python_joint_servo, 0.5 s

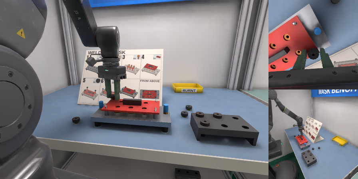R joints -12 34 102 0 45 -148, 480 25 85, 0 0 -100, 33 94 0, 35. Torso joints 477. Base. Camera -9 -212 265, 92 28 -28, 28 -96 -2
arm.servo_j([-0.216, 0.596, 1.773, -0.003, 0.777, -2.586])
arm.gripper.move(0.035)
torso.move(0.477)
base.move(0.000, 0.000, 0.000)

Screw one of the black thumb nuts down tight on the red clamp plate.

arm.servo_j([-0.216, 0.597, 1.769, -0.004, 0.780, -2.713])
arm.gripper.move(0.000)
